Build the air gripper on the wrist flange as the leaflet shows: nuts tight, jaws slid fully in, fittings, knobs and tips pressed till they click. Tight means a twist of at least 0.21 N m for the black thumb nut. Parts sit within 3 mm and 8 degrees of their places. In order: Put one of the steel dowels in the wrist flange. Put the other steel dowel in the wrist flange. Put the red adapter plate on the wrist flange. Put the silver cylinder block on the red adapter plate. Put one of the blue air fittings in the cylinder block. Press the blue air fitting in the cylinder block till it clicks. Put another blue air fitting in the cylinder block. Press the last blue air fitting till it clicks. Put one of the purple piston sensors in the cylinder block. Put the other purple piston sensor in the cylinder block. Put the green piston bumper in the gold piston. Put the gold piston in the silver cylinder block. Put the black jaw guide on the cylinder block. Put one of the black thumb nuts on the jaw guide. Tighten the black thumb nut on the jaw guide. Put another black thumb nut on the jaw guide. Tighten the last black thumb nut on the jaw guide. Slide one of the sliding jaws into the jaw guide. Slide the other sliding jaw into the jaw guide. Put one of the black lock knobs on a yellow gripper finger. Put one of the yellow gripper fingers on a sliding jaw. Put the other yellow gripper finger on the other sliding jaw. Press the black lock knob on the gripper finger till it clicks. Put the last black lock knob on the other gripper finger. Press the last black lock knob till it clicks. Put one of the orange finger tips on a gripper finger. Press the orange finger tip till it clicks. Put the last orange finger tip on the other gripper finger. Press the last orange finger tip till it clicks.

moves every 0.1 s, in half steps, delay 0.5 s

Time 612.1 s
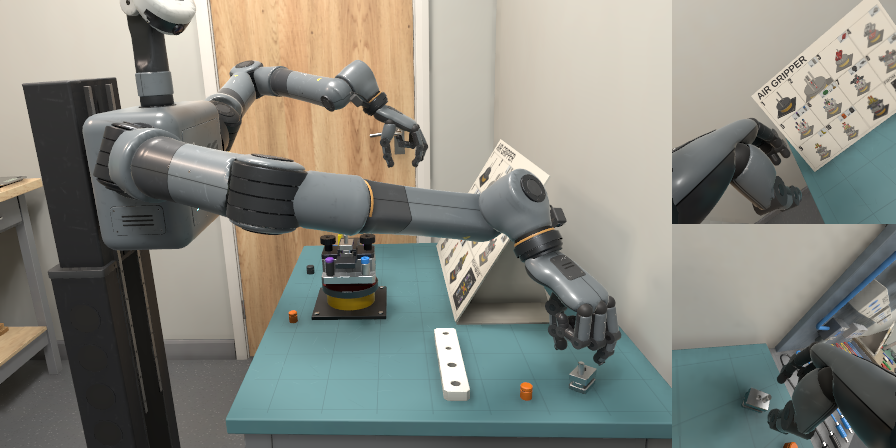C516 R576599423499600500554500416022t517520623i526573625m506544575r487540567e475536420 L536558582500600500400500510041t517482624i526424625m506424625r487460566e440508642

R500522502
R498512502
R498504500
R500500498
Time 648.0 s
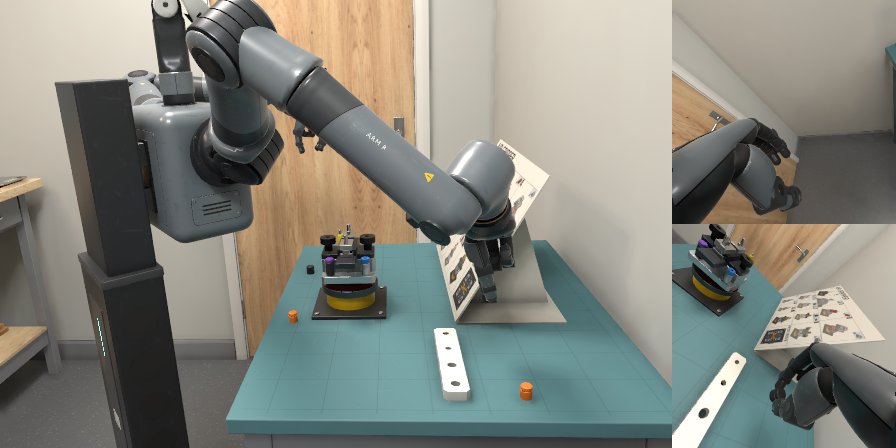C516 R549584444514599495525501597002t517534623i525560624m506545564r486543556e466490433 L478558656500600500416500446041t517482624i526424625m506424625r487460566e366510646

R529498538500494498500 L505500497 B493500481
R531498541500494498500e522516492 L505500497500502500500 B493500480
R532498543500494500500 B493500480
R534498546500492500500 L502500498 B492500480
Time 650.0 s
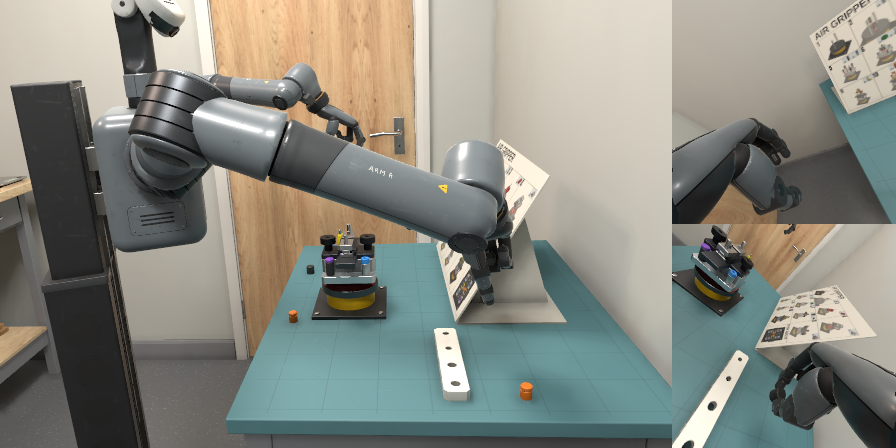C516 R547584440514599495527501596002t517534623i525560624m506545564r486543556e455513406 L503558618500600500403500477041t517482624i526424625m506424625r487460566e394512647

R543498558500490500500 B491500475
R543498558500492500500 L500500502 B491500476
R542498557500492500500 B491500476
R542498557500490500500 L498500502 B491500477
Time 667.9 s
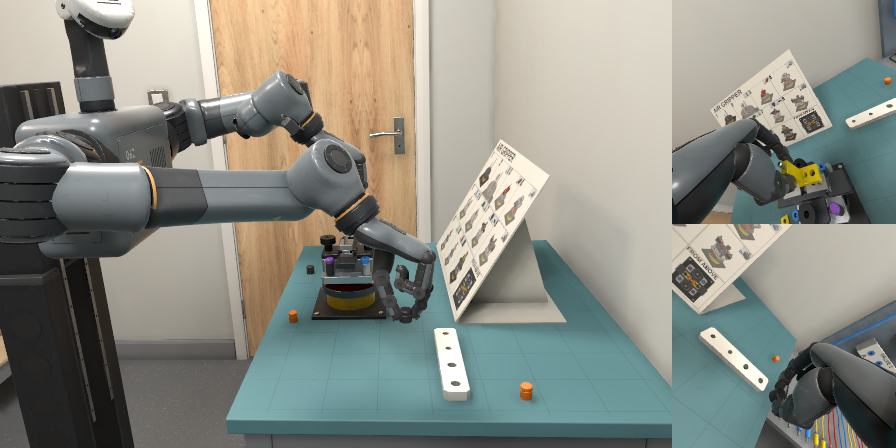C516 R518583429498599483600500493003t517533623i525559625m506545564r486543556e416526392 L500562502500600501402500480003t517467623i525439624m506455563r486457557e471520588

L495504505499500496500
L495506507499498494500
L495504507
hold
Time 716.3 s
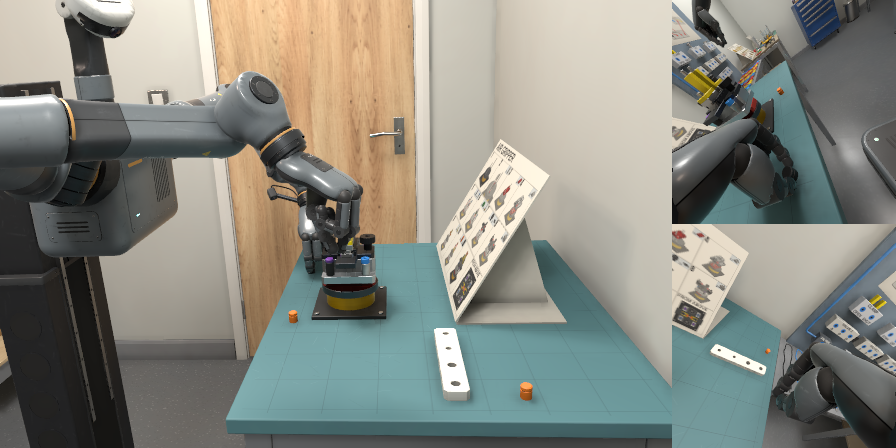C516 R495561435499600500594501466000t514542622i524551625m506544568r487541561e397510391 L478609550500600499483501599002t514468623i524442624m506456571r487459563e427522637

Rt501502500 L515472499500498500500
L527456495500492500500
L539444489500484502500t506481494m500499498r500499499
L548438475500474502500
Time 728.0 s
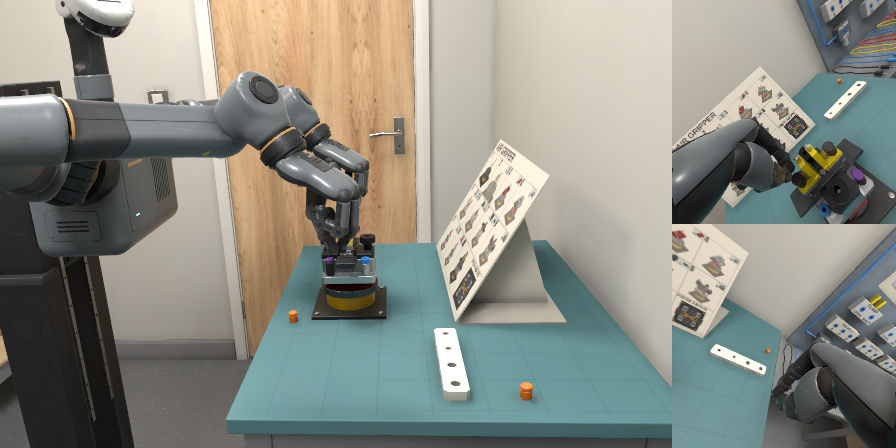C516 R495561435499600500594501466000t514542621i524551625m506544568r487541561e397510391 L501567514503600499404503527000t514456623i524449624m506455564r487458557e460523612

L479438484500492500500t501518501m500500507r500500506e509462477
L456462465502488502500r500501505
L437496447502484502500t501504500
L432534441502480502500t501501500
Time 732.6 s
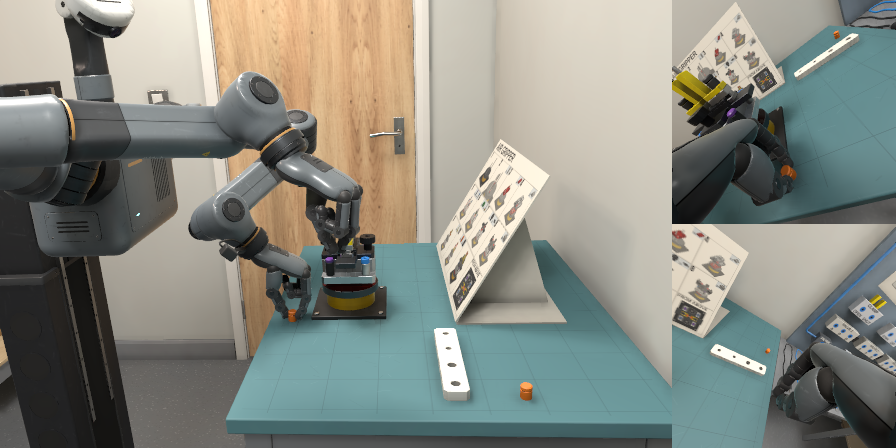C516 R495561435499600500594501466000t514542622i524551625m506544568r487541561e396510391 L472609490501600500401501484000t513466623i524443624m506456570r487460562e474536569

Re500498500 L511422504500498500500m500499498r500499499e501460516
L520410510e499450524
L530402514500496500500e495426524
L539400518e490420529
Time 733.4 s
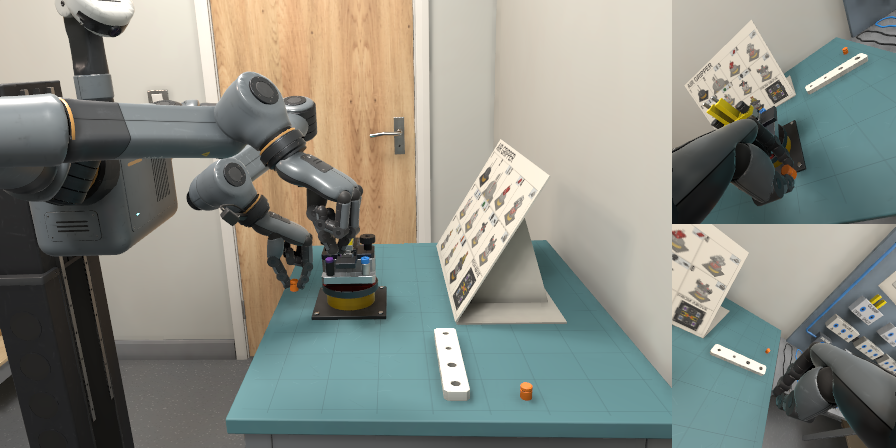C516 R495561435499600500594501466000t514542622i524551625m506544568r487541561e396510391 L475589491501600500402501482000t514466623i524443625m506455564r487458557e474523574

L551412522500496500500e476438526
L552422525500496498500e481460525
L546458524
L533510517500498500500
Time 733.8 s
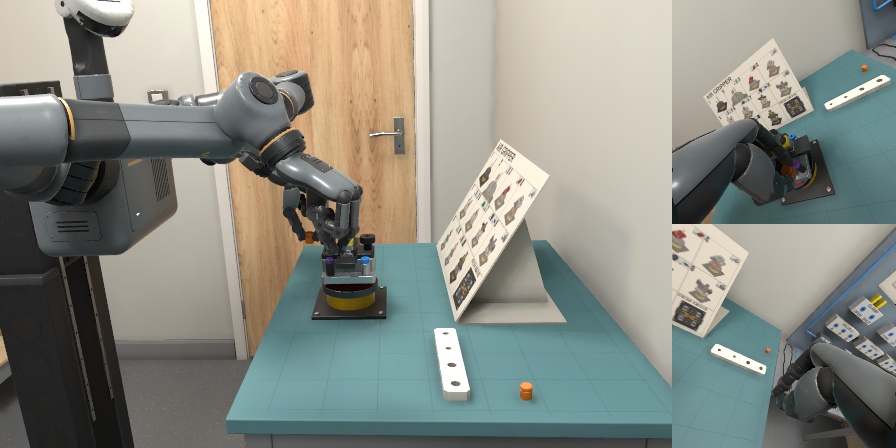C516 R495561435499600500594501466000t514542622i524551625m506544568r487541561e396510391 L485568496500600500402500478000t514466623i524442625m506455564r487458557e471511582

L519542508
L508542502
L500526500
L498512500
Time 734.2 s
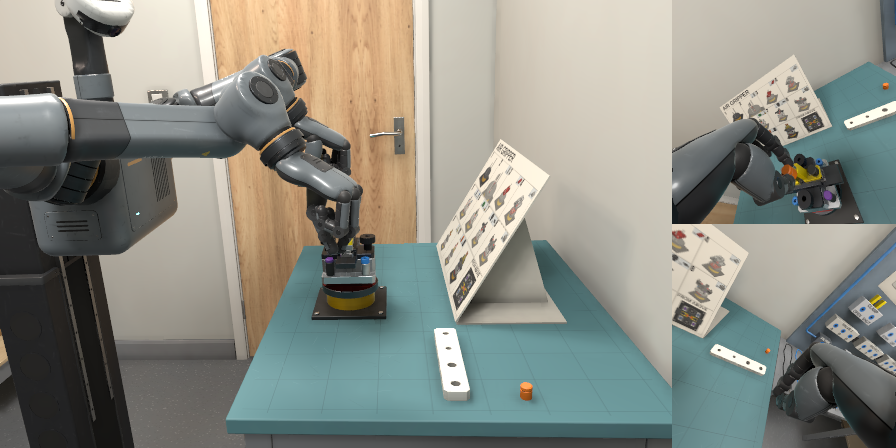C516 R495561435499600500594501466000t514542622i524551625m506544568r487541561e397509391 L496550501501600500403501475001t516466623i524442625m506455564r486457556e467502587

hold
hold
hold
L500502502499498496500
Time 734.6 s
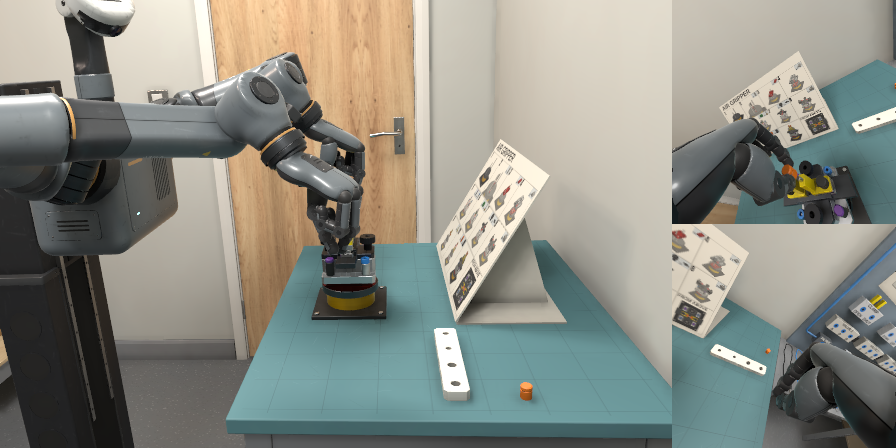C516 R495561435499600500594501466000t514542622i524551625m506544568r487541561e397509391 L500557503500600501403500475001t516466623i524442625m506455564r486457556e469505588

L497506504496500491500
hold
L500502502498500498500
hold
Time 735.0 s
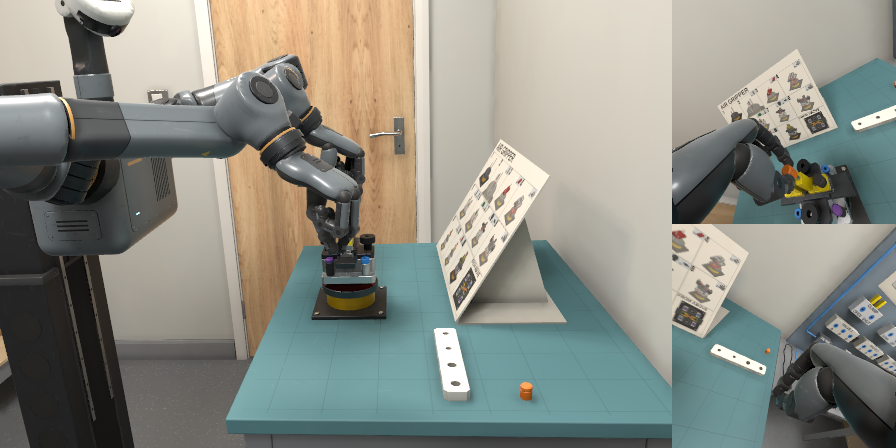C516 R495561435499600500594501466000t514542622i524551625m506544568r487541561e397509391 L499558503500600500403500475001t516466623i524442625m506455564r486457556e469506588

L500500500
hold
L498500500500500498500
L498500500499500496500
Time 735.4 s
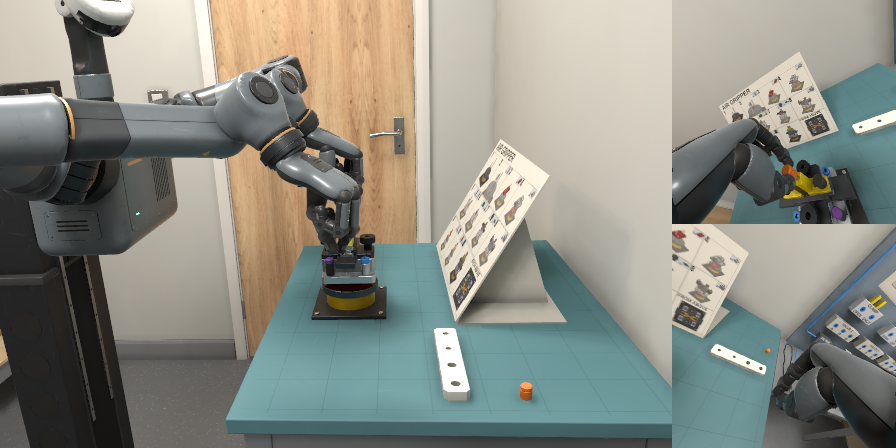C516 R495561435499600500594501466000t514542622i524551625m506544568r487541561e397509391 L499559503504600498403504475001t516466623i524442625m506455564r486457556e468506589

L498502500
hold
Ri500499499 L498504500
Rt501501499
Ri500499500 L500502500
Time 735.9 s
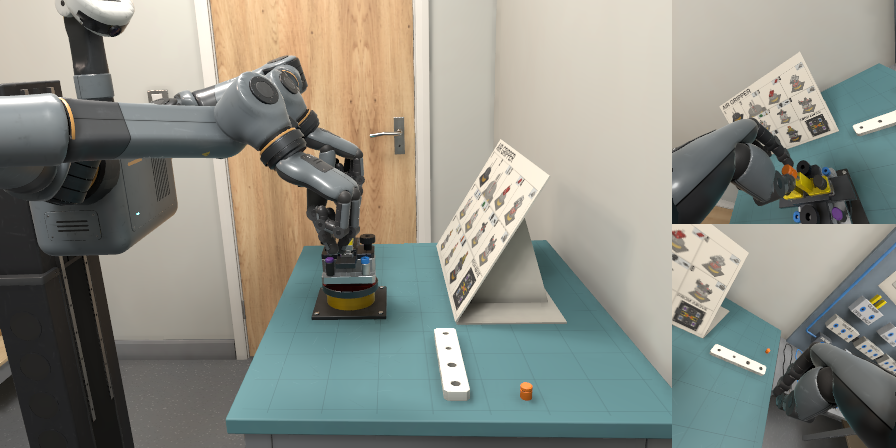C516 R495561435499600500594501466000t514542622i524551625m506544568r487541561e397509391 L499559503505600498403505475001t516466623i524442625m506455564r486457556e468506589

L500502500
L500504500
L500504500
Rt501501500 L500506500
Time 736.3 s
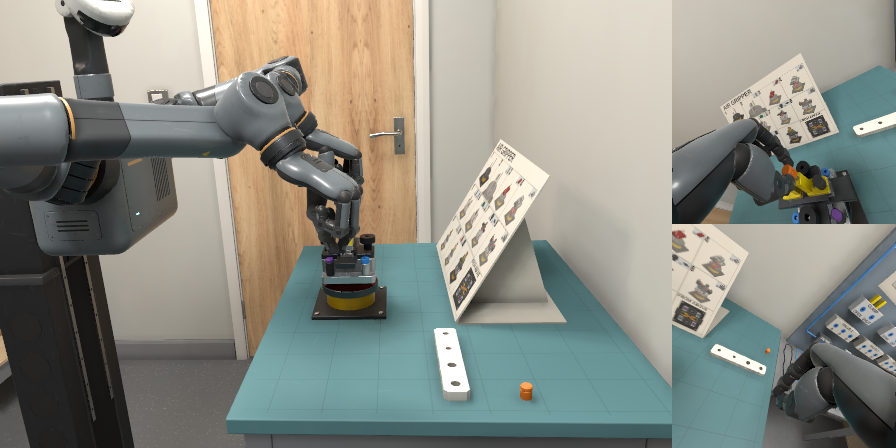C516 R495561435499600500594501466000t514542622i524551624m506544568r487541561e397509391 L499559503506600498403505475001t516466623i524442625m506455564r486457556e469507589

Ri500498499 L500508502t507480493i498521490
L500510502
L500500500
hold
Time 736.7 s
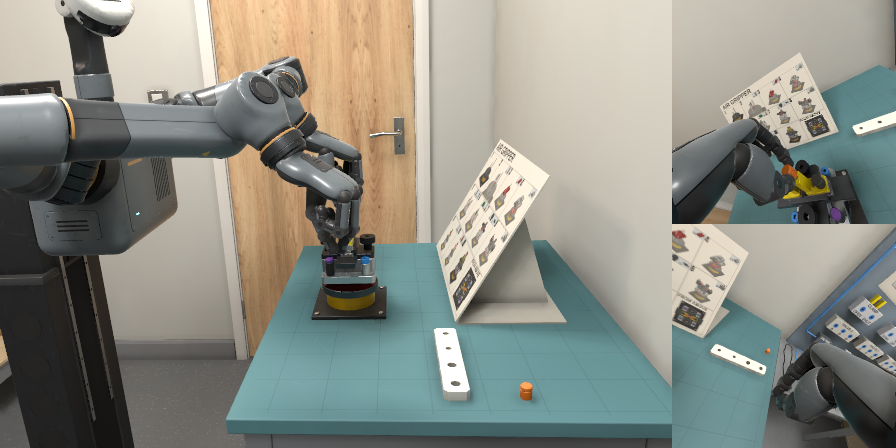C516 R495561435499600500594501466000t514542621i524551625m506544568r487541561e397509391 L499560503506600498403505475001t516466623i524442625m506455564r486457556e469507589

hold
hold
hold
hold
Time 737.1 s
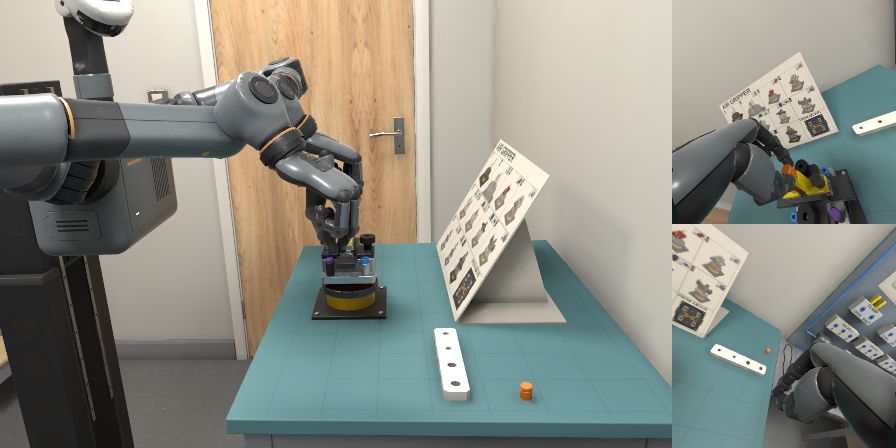C516 R495561435499600500594501466000t514542622i524551625m506544568r487541561e397509391 L499561503507600498403506475001t517466623i524442625m506455564r486457556e469507589

hold
L500500502
L500502502
L500506502
L500510500
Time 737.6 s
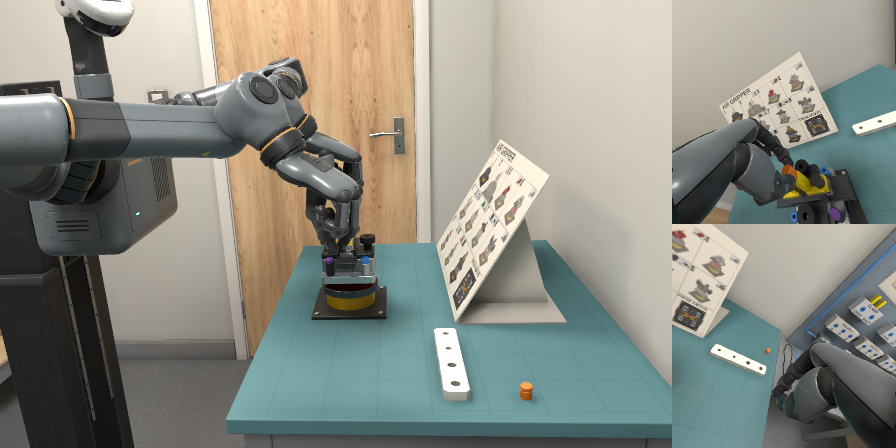C516 R495561435499600500594501466000t514542622i524551625m506544568r487541561e397509391 L499560503506600498403505475001t517466623i524442625m506455564r486457556e469507589

L500512500
L500514500
hold
L500500500500500500500
hold
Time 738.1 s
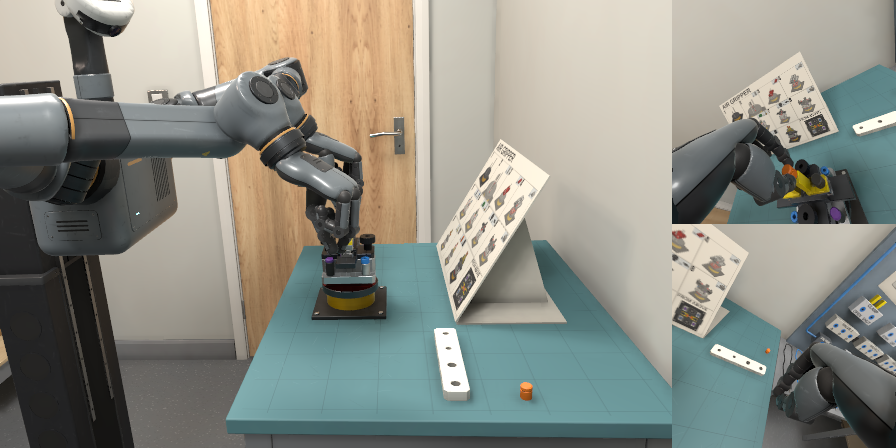C516 R495561435499600500594501466000t514542622i524551625m506544568r487541561e397509391 L499561503507600498403506475001t517466623i524442625m506455564r486457556e469508589

hold
hold
hold
hold
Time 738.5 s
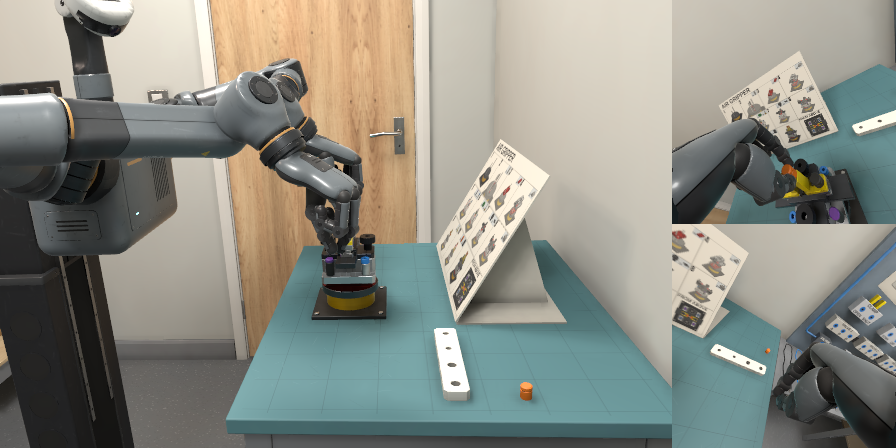C516 R495561435499600500594501466000t514542622i524551625m506544568r487541561e397509391 L499561503507600498403506475001t517466623i524442625m506455564r486457556e469508589

L502500500500500502500t505484495i498517493
Lt502494499i499507498
L500500502t500501500i500499500
Li500499500
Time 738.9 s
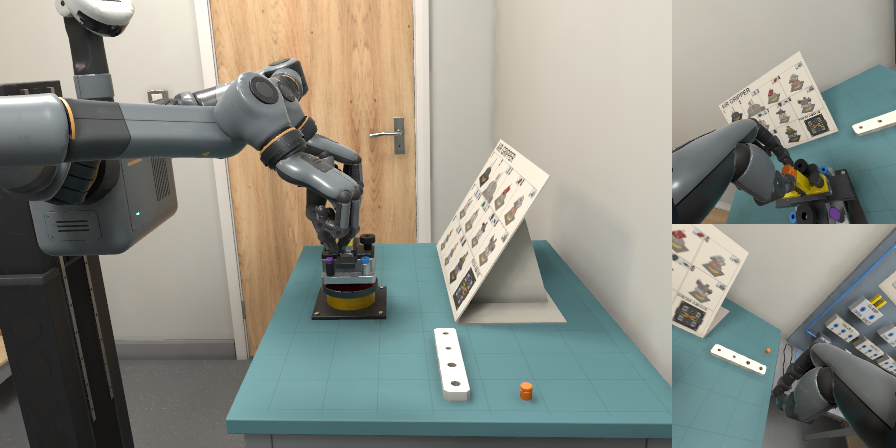C516 R495561435499600500594501466000t514542622i524551625m506544568r487541561e397509391 L499561503507600498403506475001t517466623i524443625m506455564r486457556e469508589

Lt500501500i500498500
L500502500t500502500i500498500
Lt500505500i500495500m500500501r500500501
Lm500501505r500501505
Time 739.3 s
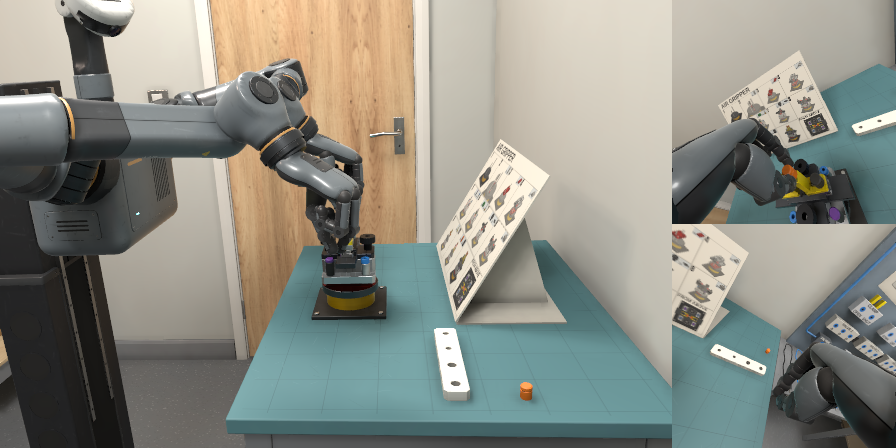C516 R495561435499600500594501466000t514542622i524551625m506544568r487541561e397509391 L499561503506600497403505475003t516468624i525442625m506455564r486457556e469508590

Lt500502500m500502507r500503506
Lm500501507r500502507
L500498500m500500506r500501505
L500492500r500500504
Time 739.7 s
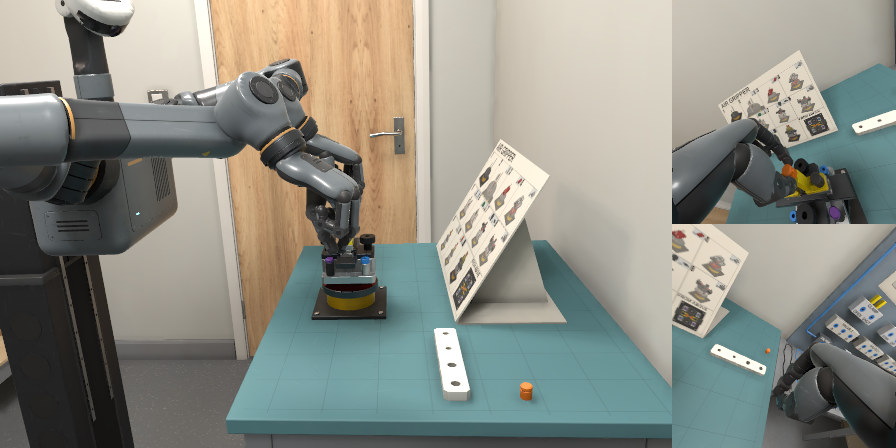C516 R495561435499600500594501466000t514542622i524551625m506544568r487541561e397509391 L499561503506600498403505475007t516470624i525438625m506455564r486457556e469508590

L500482500
L500474500
L500470500m500500501r500500501
Rt501502500 L500480500
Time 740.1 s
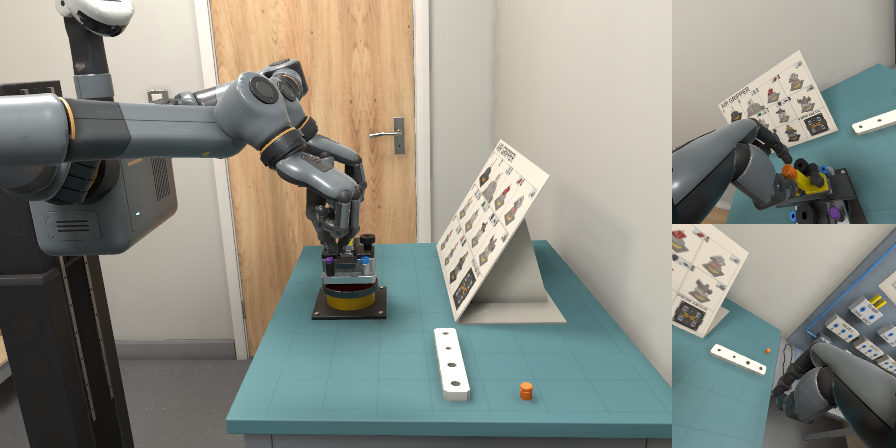C516 R495561435499600500594501466000t514542622i524551625m506544568r487541561e397509391 L499561503506600498403505475010t516473624i525435625m506457572r487460564e469508590

L500492500
hold
hold
Lt501498500i500503500
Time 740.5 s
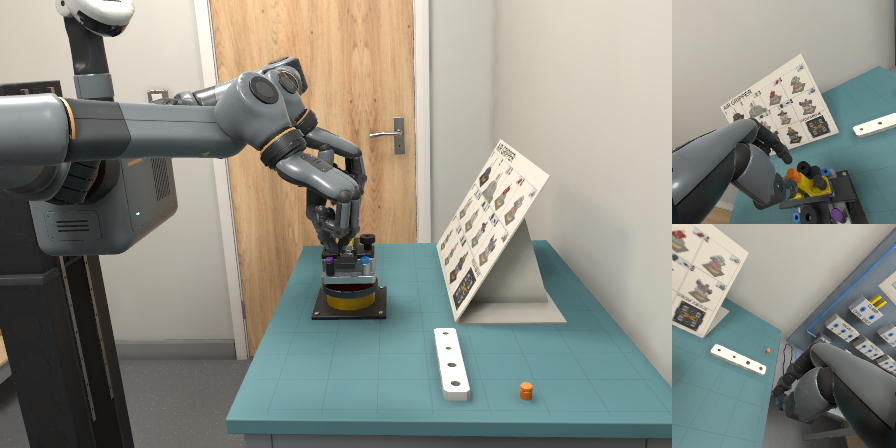C516 R495561435499600500594501466000t514542622i524551625m506544568r487541561e397509391 L499557503506600497403505475010t516473624i525435625m506457574r487460566e468506590

Lt500495500i499506500
Li499506500
Lt500496500i499506500
Lt500496500i499507500
Lt500496500i499507499
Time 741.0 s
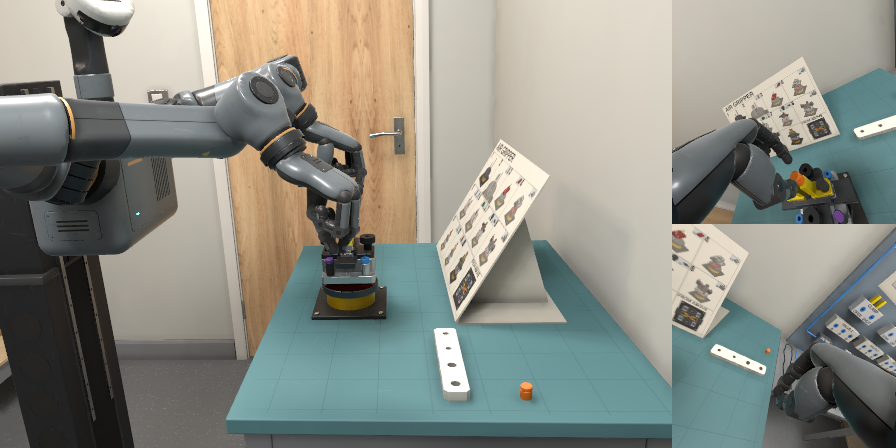C516 R495561435499600500594501466000t514543622i524551625m506544568r487541561e397509391 L499556503506600498403505475010t516472624i525435625m506457575r487460567e468506590

Lt500496500i499506499
Lt500495500
Lt500495500
L498500502t500495500
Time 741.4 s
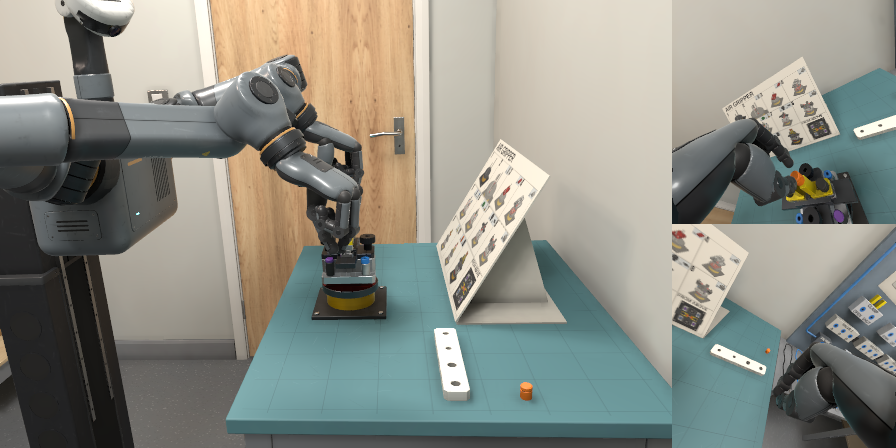C516 R495561435499600500594501466000t514543622i524551625m506544568r487541561e397509391 L499556503506600498403505475001t517467624i524442626m506457575r487460567e468506590

L496502501t501498499i500503499
L498504502t501494498i499508498m500500498r500500498
L500508500t501493497i499509497m500500497r500500497
L500512500t501496499i500504499m500500497r500500497
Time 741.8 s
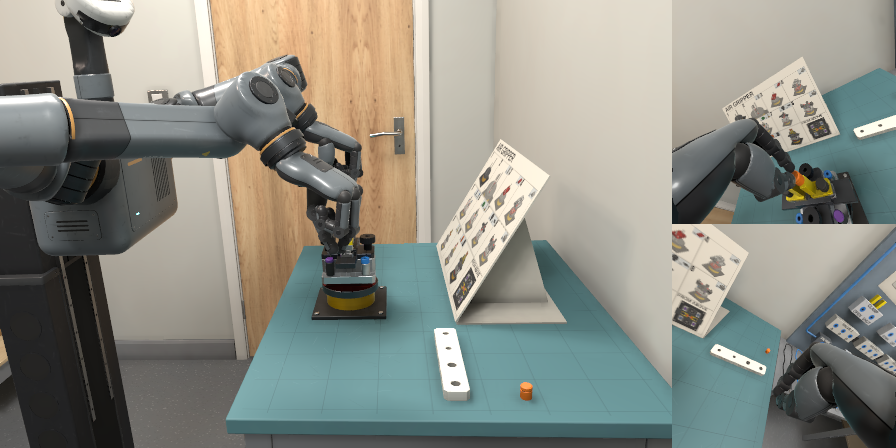C516 R495561435499600500594501466000t514543622i524551625m506544568r487541561e397509391 L499556503506600498403505475000t517462624i524449625m506457575r487460567e468506590

L500512500m500500497r500500497
L500512500t501496499i500504498m500500497r500500497
L498516500t501493498i499507497r500499498
L498520500
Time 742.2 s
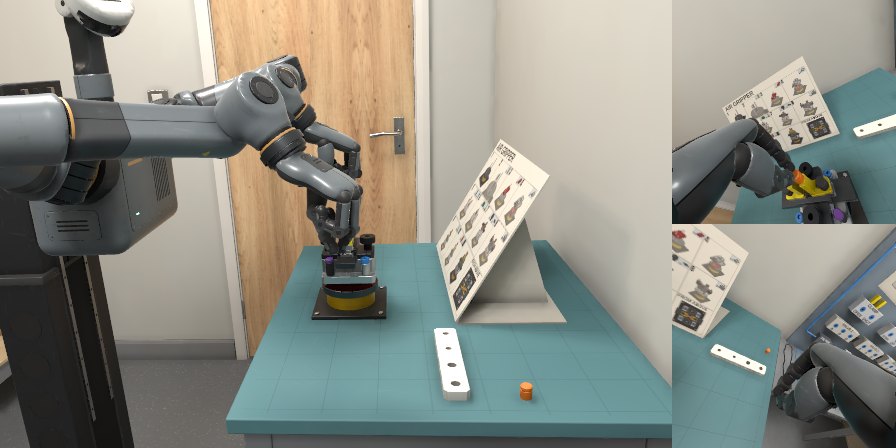C516 R495561435499600500594501466000t514543622i524551625m506544568r487541561e397509391 L499556503506600498403505475000t517460623i524450625m506457574r487460566e468506590

L498524500
L498526500
L500524500
L498528502
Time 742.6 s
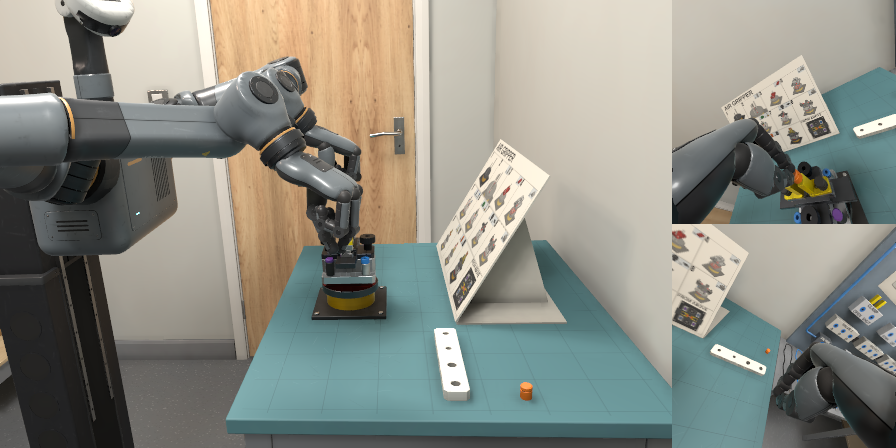C516 R495561435499600500594501466000t514543622i524551625m506544568r487541561e397509391 L499558503507600497403506475000t516460623i524450625m506456570r487460562e468507590

Rt501501500 L498534500
L500538500
L500542500
Rt501501499 L500546500t502493498i499510496m500500499r500500499
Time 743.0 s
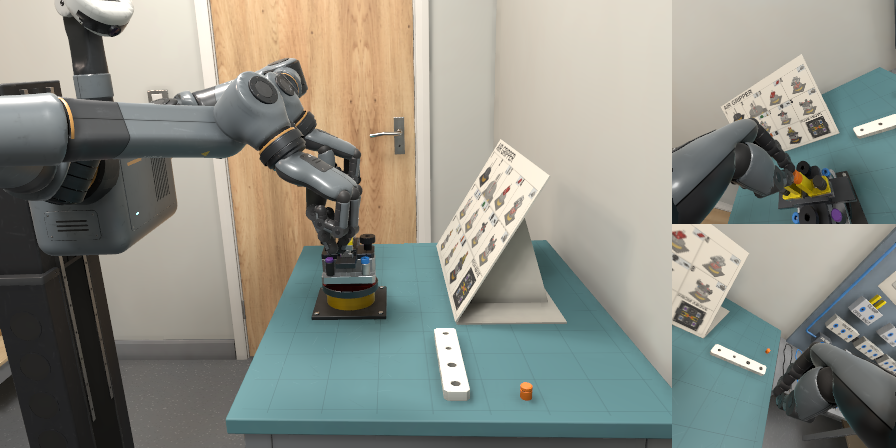C516 R495561435499600500594501466000t514543622i524551625m506544568r487541561e397509391 L499559503507600497404506474000t516460623i524450625m506456569r487459561e469508590

L506504499500500502500
Lt502492497i499512495m500499498r500500498
Lt502491497i499513495m500500498r500499498
Rt501501500 L500506500502500500500t502494498i499508497m500499498
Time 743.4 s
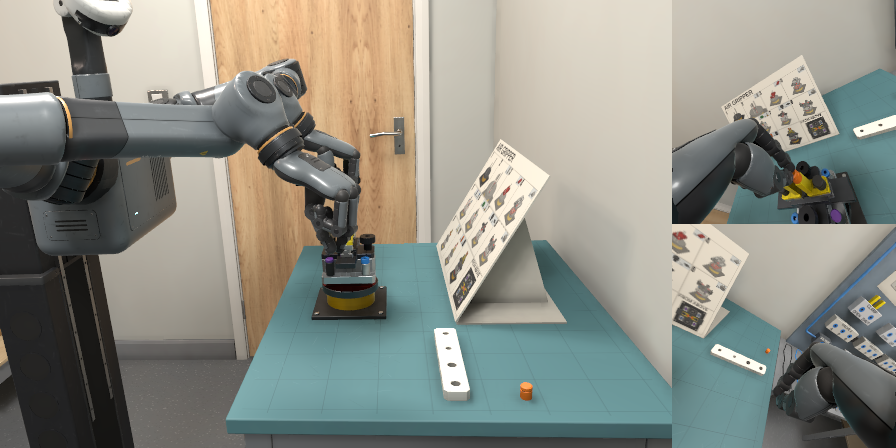C516 R494560436499600500594501466000t514542622i524551625m506544568r487541561e397509391 L499559503508600496404507474000t515459623i524449625m506456569r487459561e469508590

L498506500t502495499i499507498r500500501
Lt502494498i499507497m500500501
Lt502493498i499508497
L502500500t503491497i499508496m500501500r500500499
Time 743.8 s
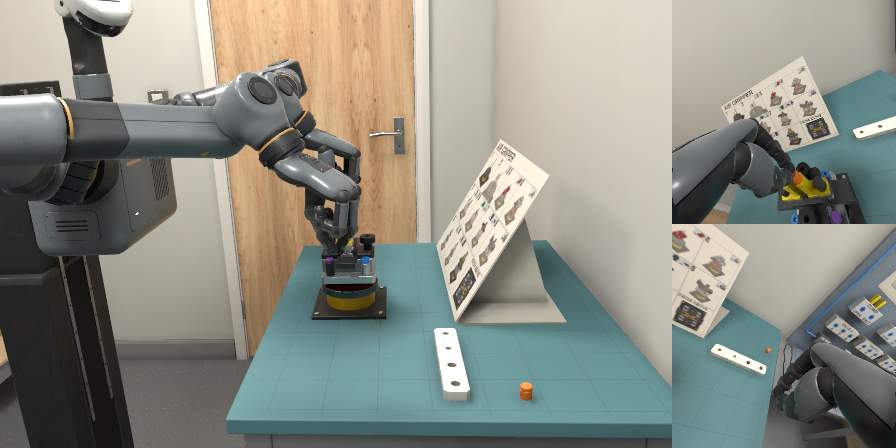C516 R495561435499600500594501466000t514542622i524551625m506544568r487541561e397509391 L500559503508600496404507474000t515459623i524450625m506456568r487459560e469508590

L500496500i499509496m500500499
L500488500t503492498i499508497m500500498
L500482500t503494498i500505498m500499500
L500486500t503493498i499507497
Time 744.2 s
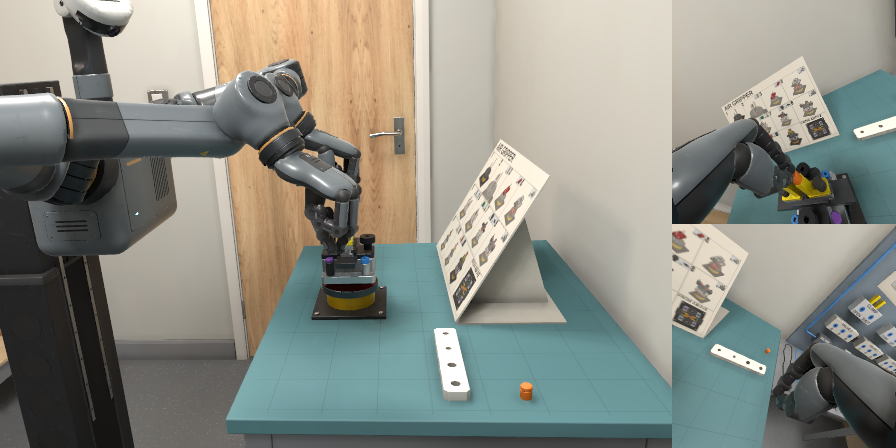C516 R495561435499600500594501466000t514542622i524551625m506544568r487541561e396509391 L499559503509600496404507474000t514460623i524452624m506456567r487458560e469508590

Lt503491498i499508497m500500501
Lt503490497i499509496m500500499
Lt503489497i499510496
Lt503492498i499507497
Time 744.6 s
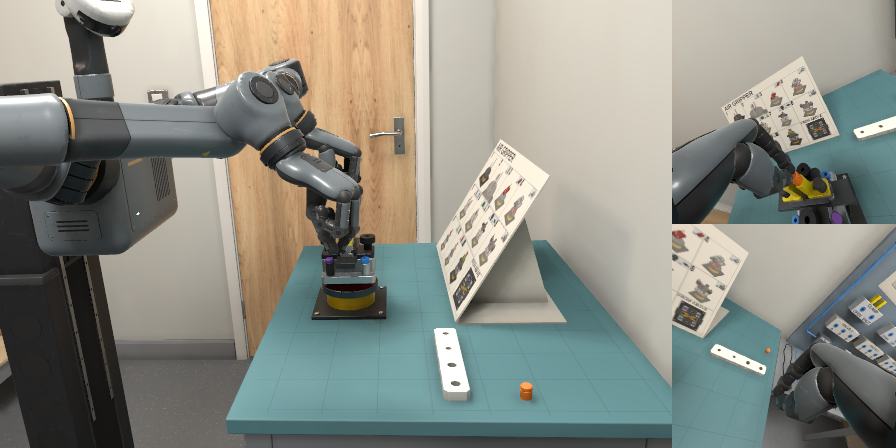C516 R495561435499600500594501466000t514542622i524551625m506544568r487541561e396509391 L500557503508600496404507474000t515459623i524451624m506456566r487458559e469507590

Lt503491497i499509496m500500499r500499498
Lt502500500i500498501m500500501r500499500
Li500496501m500501504r500501503
Rt501502500 Lm500501506r500502506
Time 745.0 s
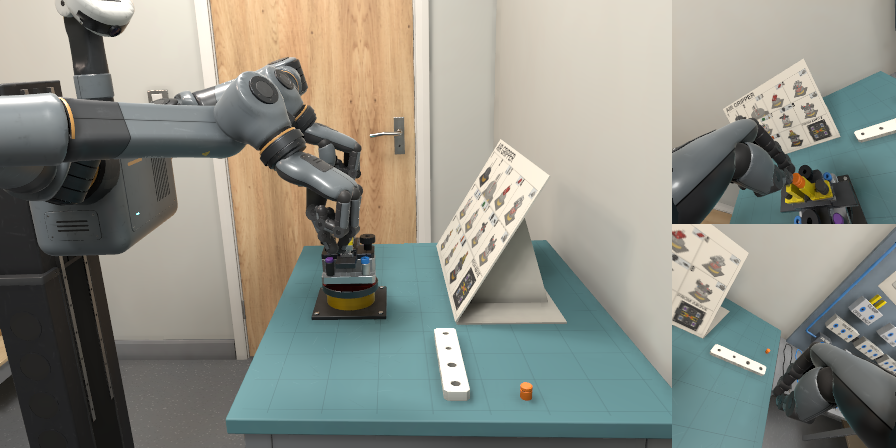C516 R495561435499600500594501466000t514542622i524551625m506544568r487541561e397509391 L500556503508600496404507474000t514458623i524451624m506455566r487458559e468507590

Lt502497499i500499500m500500506r500502506
Lm500500504
hold
Lm500500501r500500501
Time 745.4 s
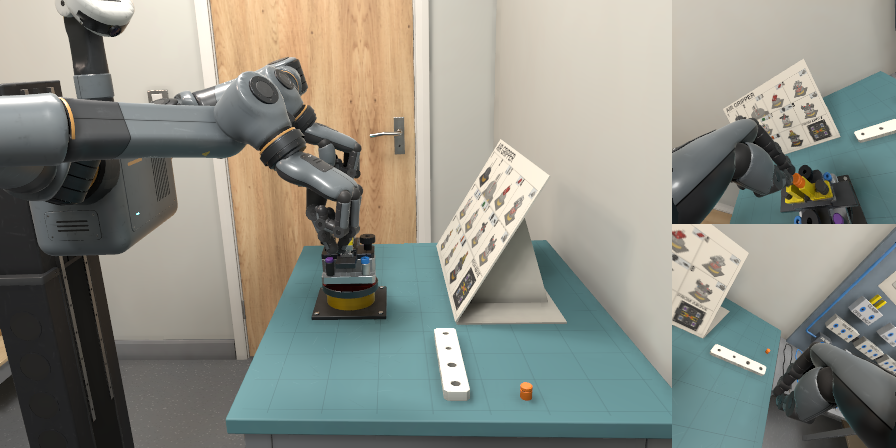C516 R495561435499600500594501466000t514542622i524551625m506544568r487541561e397509391 L500556503508600496404507474000t515460624i524451624m506456567r487458559e468507590

Lt501497499
hold
R513508496t501497500i500502500m500500501r500500501 L500486502
R528516493t501488501i501511502m500500504r500499504 L501470506
R545524489t501480501i502519501m500500506r500499505 L505458524500500502500
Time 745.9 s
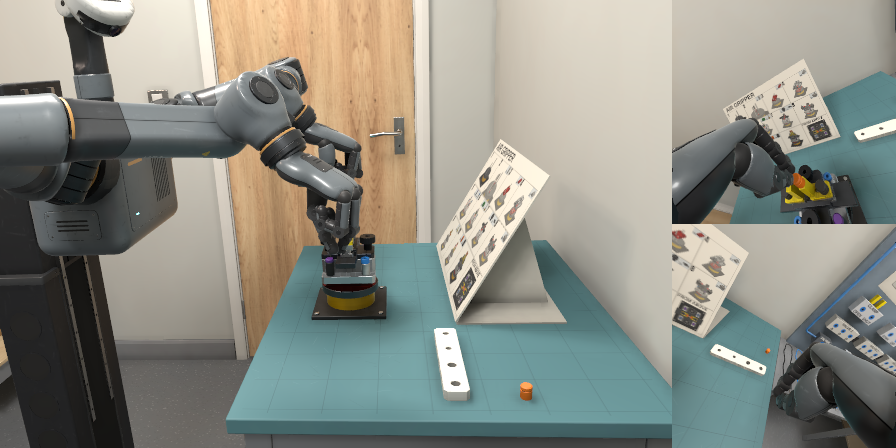C516 R495561435499600500594501466000t514543622i524551625m506544568r487541561e397509391 L500556503508600496404507474000t515461624i524451624m506456573r487460565e468507590

R562532484t501482501m500500505r500499505 L507456546t501498499
R577540483t501490500 L510460573502500502500e464482566
R587546481r500500501 L511470596502500502500e453488582
R592548480 L511476606501500504500t501497499e443496591
R594548478i500500499 L513478607m500500499r500500499e436500585
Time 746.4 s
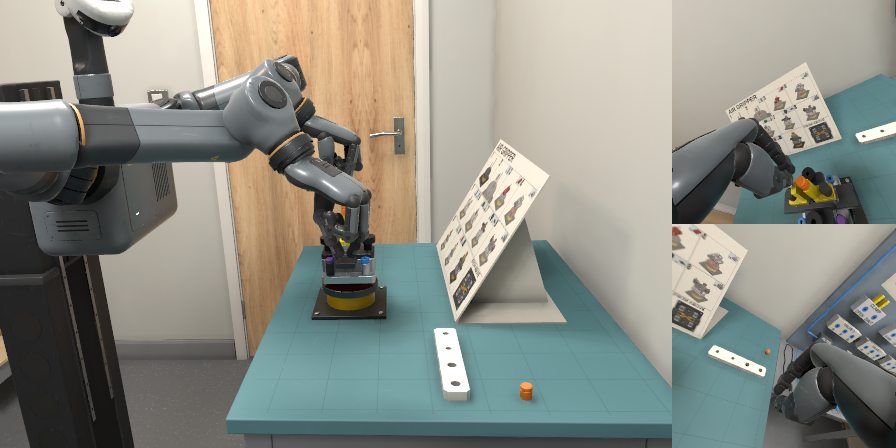C516 R501564434499600501594501466004t515532623i525561626m506544572r487540564e401512390 L500551505508600496404507474000t514461623i524452624m506456573r487460565e467505592

R595550476 L513478607503500505500e431500578
R597550477500498498500t501501501i500499500 L513478607e427500569
R597550477i500499500 L514478605503500505500e424500564
R595550476 L513478607e422500554
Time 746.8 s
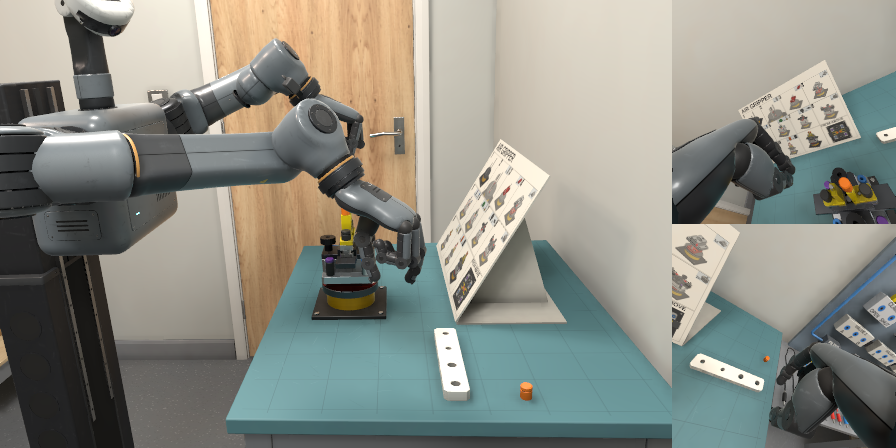C516 R518573430498600500594502466018t516522623i526571626m506544575r487540567e416522392 L502543523506600497403505474000t514461623i524452624m506456573r487460565e458503609

R592548478 L513476607502500502500e423502546
R588546479 L511478606502500502500e425502538
R564550484 L511482598504498503500e433498529
R536558491 L511490588502498502500
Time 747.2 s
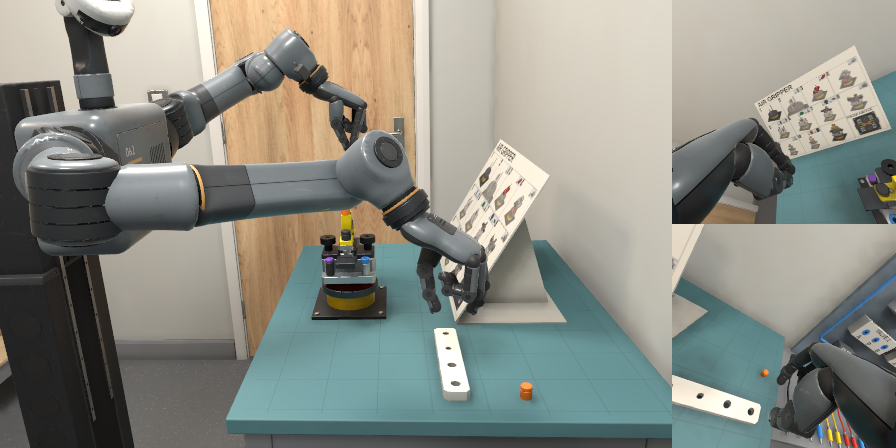C516 R539584425498600501594502467018t516523624i526570625m506544575r487540567e431531399 L505539546503600498403503475000t514461623i524452624m506456572r487460565e442503624

R516556493 L507508565502500502500
R505544495 L504528542
R502524498 L502526521
hold
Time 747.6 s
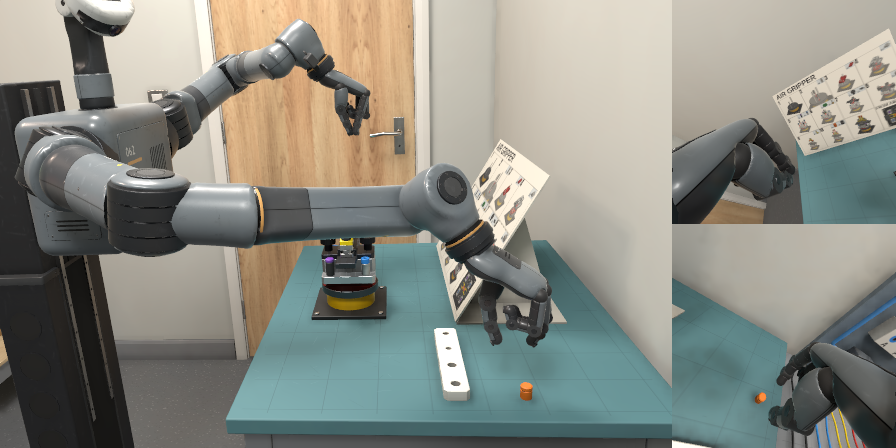C516 R556595421498600500594502467017t517523624i526569625m506544575r487540567e445538411 L508535569501600500403501474000t514461623i524452624m506456572r487460565e426503633

R500502500
R498500500
hold
hold
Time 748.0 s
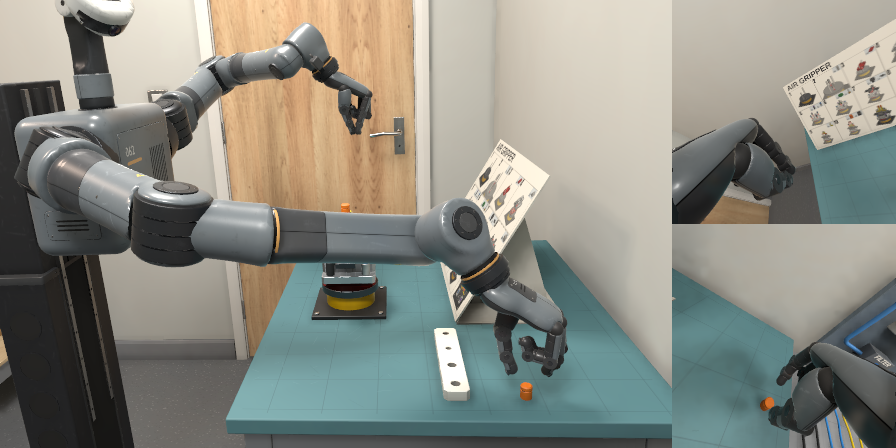C516 R558605420499600500594501467017t517523624i526569625m506544575r487540567e446543414 L509538579500600500403500475000t514461623i524452624m506456572r487460565e419504635

Li500497500
hold
hold
hold
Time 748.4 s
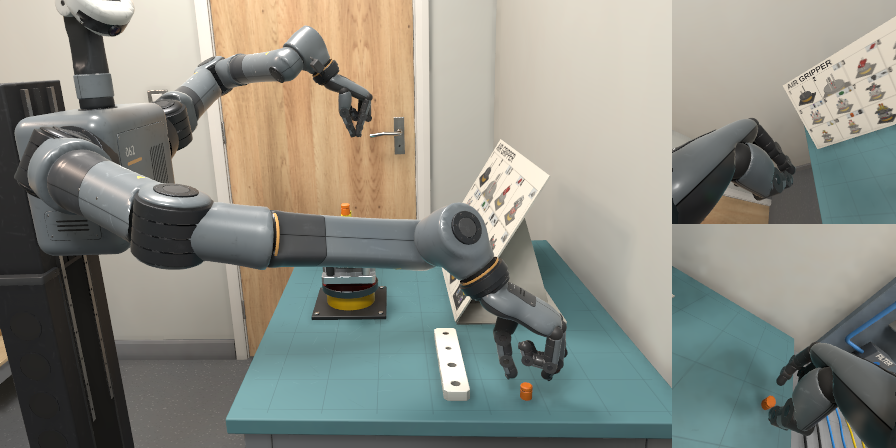C516 R558605420499600500594501467017t517523624i526569625m506544575r487540567e446543414 L509538579500600500403500474000t514461623i524452624m506456572r487460565e419504635

hold
Lm500500499
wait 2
R498516502 Lr500500499
R494530501500502500500
R494536501
R498530500
R500518500
Lt501498499
hold
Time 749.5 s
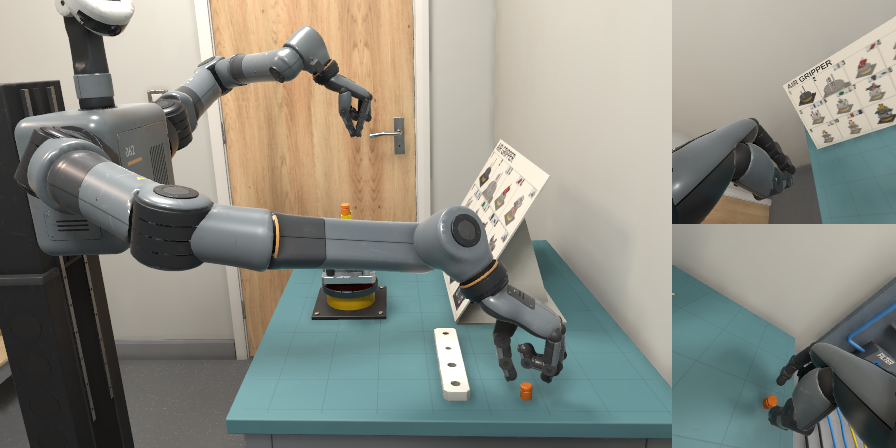C516 R558608420499600500594501467017t517523624i526569625m506544575r487540567e446544414 L509538579500600500403500474000t514461623i524452624m506456572r487460564e419504635

Lt501497499
Li500498500
Lm500500499r500499499
hold
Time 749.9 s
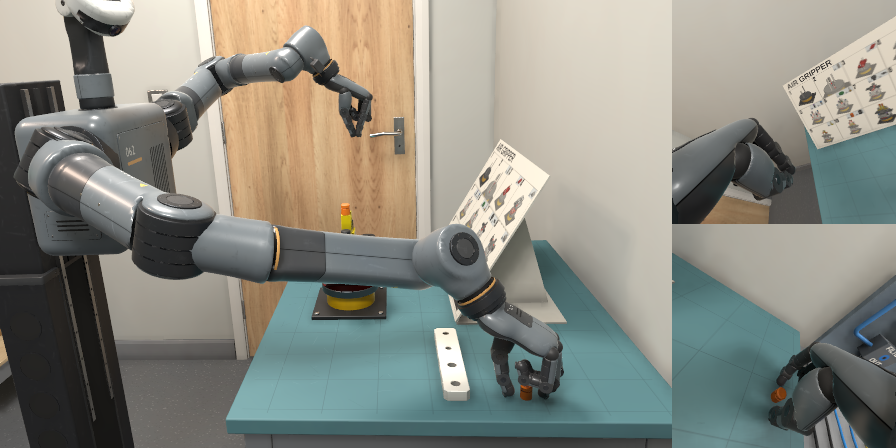C516 R557612420499600500594501466017t517523624i526569625m506544575r487540567e446546415 L509538579500600500403500474000t514461623i524452624m506456572r487460564e419504635

Lm500500499
Lm500500499r500500499
hold
Rt500504500i500498500
Rt500506500i499495500 Li500497500
hold
Rt500505500i499495500
Rt500505500i499495500
Rt500505500i499495500
Rt500505500i499495500
Rt500502499i500499499
